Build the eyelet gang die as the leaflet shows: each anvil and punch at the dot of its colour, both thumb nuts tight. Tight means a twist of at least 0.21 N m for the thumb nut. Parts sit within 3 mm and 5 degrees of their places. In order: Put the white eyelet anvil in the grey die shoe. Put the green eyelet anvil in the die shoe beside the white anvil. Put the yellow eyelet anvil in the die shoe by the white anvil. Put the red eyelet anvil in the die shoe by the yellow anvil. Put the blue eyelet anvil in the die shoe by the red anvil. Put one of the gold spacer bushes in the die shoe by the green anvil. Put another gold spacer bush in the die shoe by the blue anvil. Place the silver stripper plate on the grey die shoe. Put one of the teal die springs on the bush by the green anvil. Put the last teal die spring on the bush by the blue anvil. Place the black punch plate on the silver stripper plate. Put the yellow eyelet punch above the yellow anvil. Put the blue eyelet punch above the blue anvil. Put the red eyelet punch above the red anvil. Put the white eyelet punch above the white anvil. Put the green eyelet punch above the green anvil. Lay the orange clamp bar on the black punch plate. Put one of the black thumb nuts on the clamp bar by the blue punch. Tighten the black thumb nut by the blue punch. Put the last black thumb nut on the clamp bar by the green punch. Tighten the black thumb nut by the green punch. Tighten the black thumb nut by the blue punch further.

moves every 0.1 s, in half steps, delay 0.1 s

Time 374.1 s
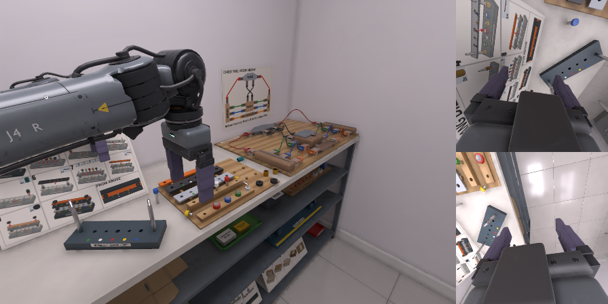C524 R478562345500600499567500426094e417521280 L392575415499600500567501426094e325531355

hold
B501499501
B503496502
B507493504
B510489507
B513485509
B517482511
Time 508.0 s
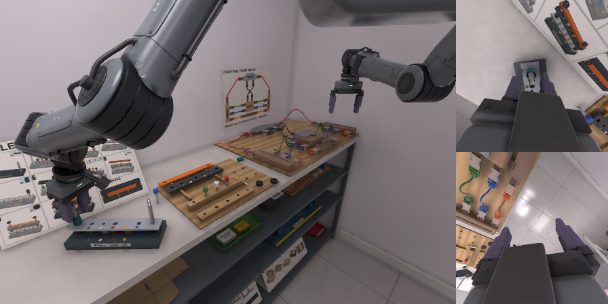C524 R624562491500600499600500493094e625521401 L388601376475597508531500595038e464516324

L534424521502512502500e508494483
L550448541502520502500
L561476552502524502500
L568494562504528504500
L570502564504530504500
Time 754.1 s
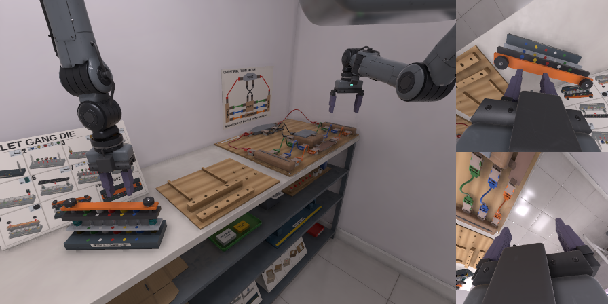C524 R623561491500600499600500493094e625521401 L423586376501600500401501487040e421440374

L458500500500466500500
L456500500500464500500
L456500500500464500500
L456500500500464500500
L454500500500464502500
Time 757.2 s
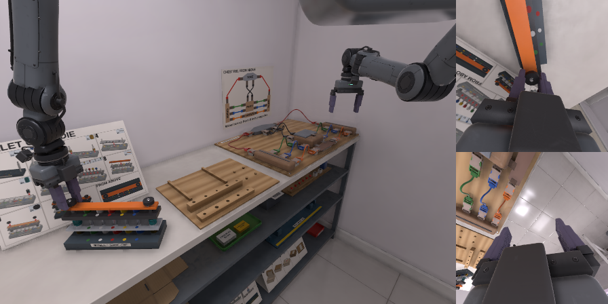C524 R623561491500600499600500493094e625521401 L387594376500600501464501407029e420454370

L502500498500556500500
L502500498498544500500
hold
L498500500500502500500
hold
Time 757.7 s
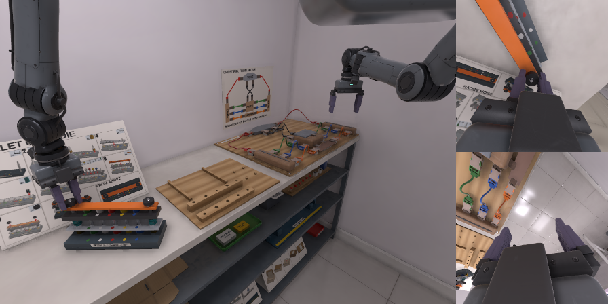C524 R623561491500600499600500493094e625521401 L388594376500600500440500420027e420454370

hold
L500500500500510500500
L500500500500518500500
L500500500500512500500
hold
hold
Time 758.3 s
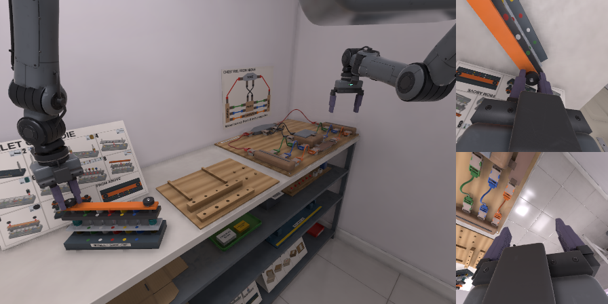C524 R623561491500600499600500493094e625521401 L388594376500600500434500425027e420454370

L500498500500510500500
L500498500500516500500
L500498500500512500500
hold
hold
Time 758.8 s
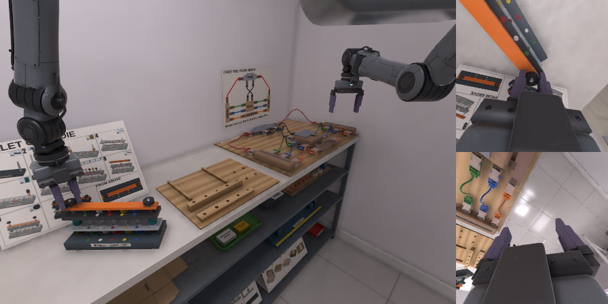C524 R623561491500600499600500493094e625521401 L388594376500600500430500429027e420454370

hold
hold
hold
hold
L498498500500504500533
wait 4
L502500500
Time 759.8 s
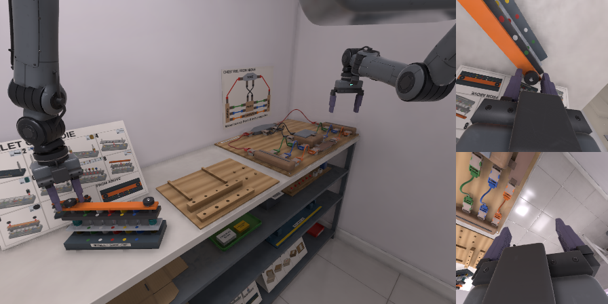C524 R623561491500600499600500493094e625521401 L387593376500600500428500430048e420454370

L502500500
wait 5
L502502500
hold
hold
hold
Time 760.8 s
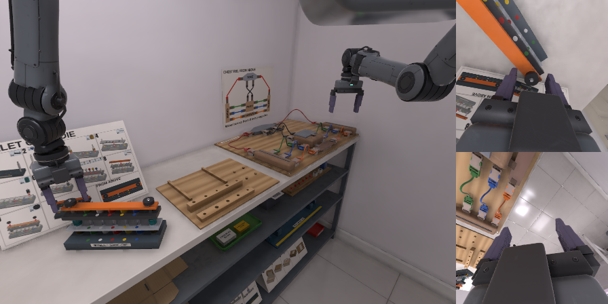C524 R623561491500600499600500493094e625521401 L388594376500600500428500431060e420454370

L498482500
L498460500
L502436498
L512422495
L525420490
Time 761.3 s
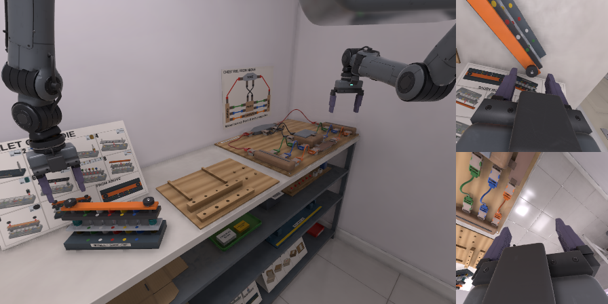C524 R623561491500600499600500493094e625521401 L388583376500600500428500431060e420446371

L541424486
L548430479
L548434477
L544442478
L536452480
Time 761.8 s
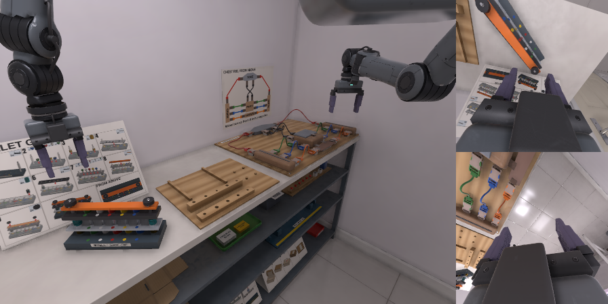C524 R623561491500600499600500493094e625521401 L400563371500600500428500431060e425423375

L525466488
L515478493
L508490495
hold
L500500500
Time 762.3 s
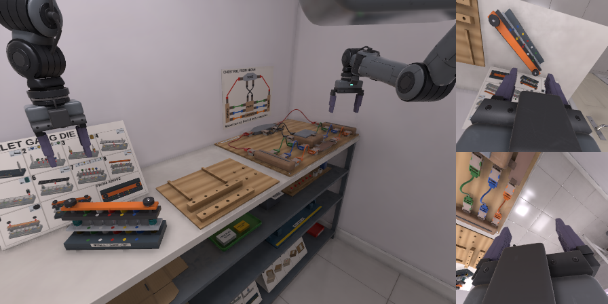C524 R623561491500600499600500493094e625521401 L405556368500600500428500431060e429414375

hold
hold
hold
hold
hold
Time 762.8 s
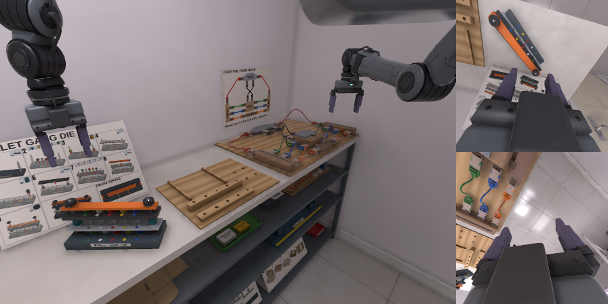C524 R623561491500600499600500493094e625521401 L405556368500600500428500431060e429414375

hold
hold
hold
hold
hold
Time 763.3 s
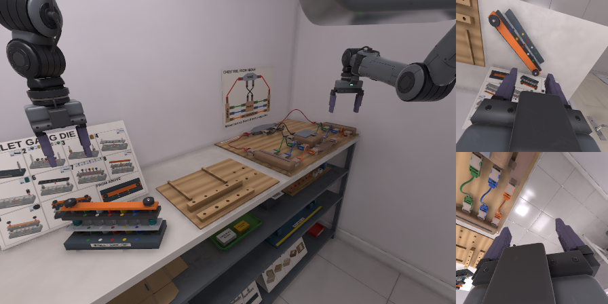C524 R623561491500600499600500493094e625521401 L405556368500600500428500431060e429414375

done
